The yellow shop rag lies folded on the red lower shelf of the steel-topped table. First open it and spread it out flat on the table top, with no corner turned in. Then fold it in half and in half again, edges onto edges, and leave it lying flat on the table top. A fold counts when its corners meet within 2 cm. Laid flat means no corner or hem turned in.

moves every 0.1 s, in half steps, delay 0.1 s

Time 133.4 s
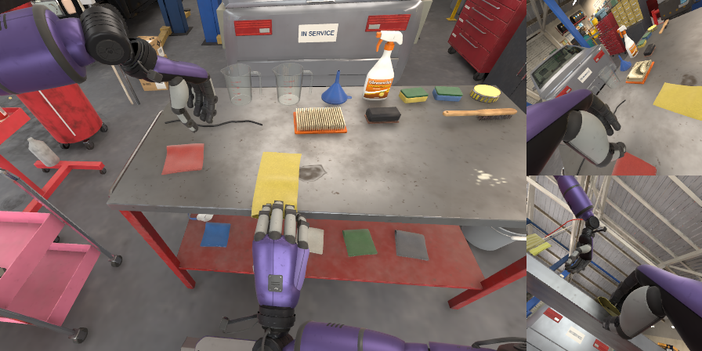C548 R495657350509525597502403524021t526554719i536601720m507601720r478599713l451597691e592617245 L439619419500600499443500418034t526448717i537388719m507388719r478387713l451384691e309542333

R498492491
hold
R498490491t502534490m501492497
R498490491
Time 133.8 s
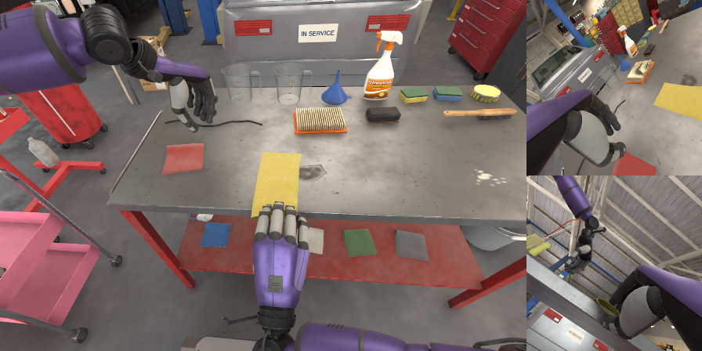C548 R495656349508524597503403524001t527569715i536596718m507597718r479596712l451597691e592617245 L439619419500600499443500418034t526448717i537388719m507388719r478387713l451384691e309542333

R500498497t502515495
Rl500499500
Ri500489497m500495498
Rt501516495
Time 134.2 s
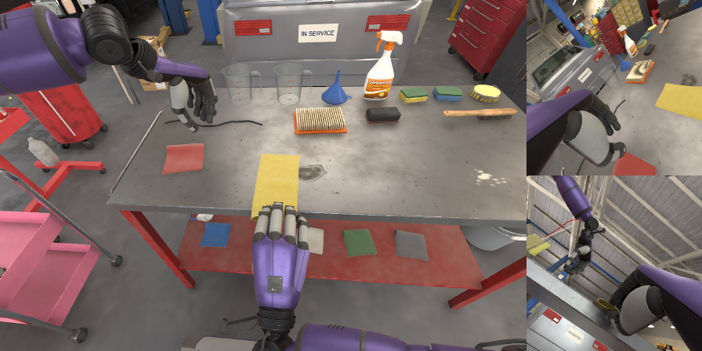C548 R495655348509524597502403524000t527571715i536596718m507596718r479596712l451597691e593617244 L439619419500600499443499418034t526448717i537388719m507388719r478387713l451384691e309542333

Ri500488496m500495498
Rt501517494i499488496m500494498l500499500
Ri499487496l500498500
Rt501517494
Rm501494498
Rt501518494
Ri499487495l500499500
Rm500493497
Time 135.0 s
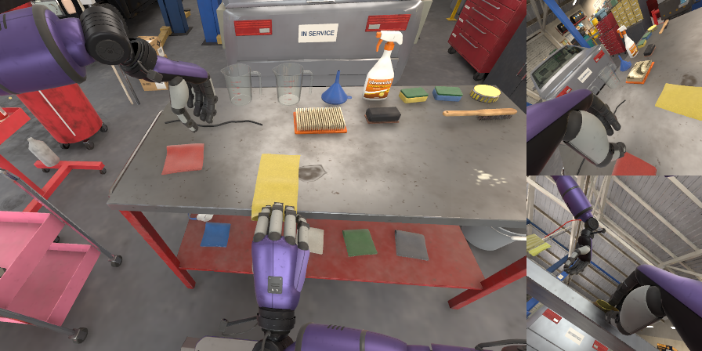C548 R495655348509524597502403524000t527570716i537595719m507595719r479596712l451594691e593617244 L439619419500600499443500418034t526448717i537388719m507388719r478387713l451384691e309542333

R499494498497500500500t501519493i499486495
R500482503488500501500
R500470507480500503500
R501458512475500503500e538472514
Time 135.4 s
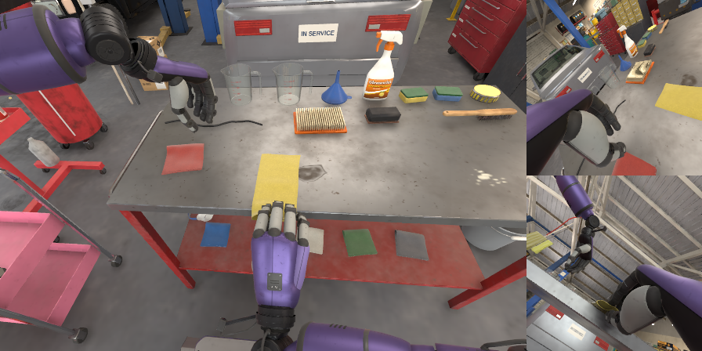C548 R495653349509530595503405530000t527570716i537595719m507593718r479595712l451593691e595616244 L439619419500600499443500418034t526448717i537388719m507388719r478387713l451384691e309542333

R503450518471500504500e538468522
R505450526468500504500m500497499
R504456529468498504500
R503456528471498504500l501499500
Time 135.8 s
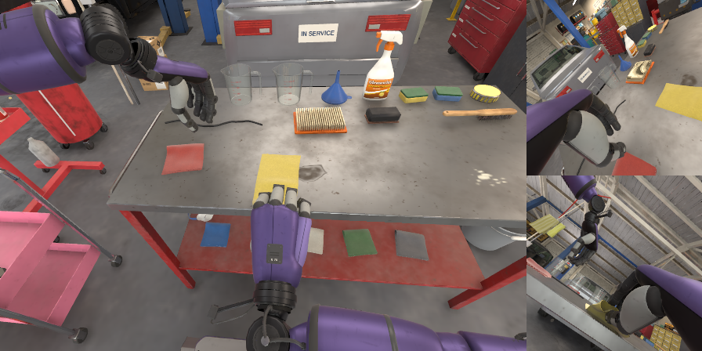C548 R495645353508554584505416554000t527571716i537595719m507591717r479595712l451593691e603610246 L439619419500600499443500418034t526448717i537388719m507388719r478387713l451384691e309542333

R505458526471500504500e518470539
R504460529471500504500e513468548
R505464534471500504500
R506470538470500503500
